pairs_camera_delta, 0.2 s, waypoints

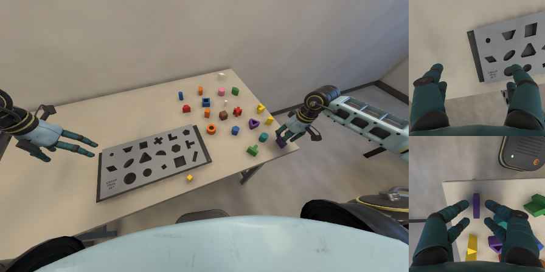R 359 7 602, 0 55 83, -95 27 -18, 26, tips 19 -21 131, 19 21 131, -19 21 131, -19 -21 131. L -436 50 443, 0 55 83, 99 -10 7, 112, tips 19 66 131, 19 -66 131, -19 -66 131, -19 66 131. Base. Camera 562, 0 -55 -83

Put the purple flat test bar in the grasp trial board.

R: position x=+1 y=+3 z=+8 rotation rx=+0.0 ry=-0.1 rz=+0.0 grip=+1 thumb thumb_x=+0 thumb_y=+0 thumb_z=+0 index index_x=+0 index_y=+0 index_z=+0 middle middle_x=+0 middle_y=+0 middle_z=+0 ring ring_x=+0 ring_y=+0 ring_z=+0 | L: rotation rx=+0.1 ry=+0.0 rz=+0.0
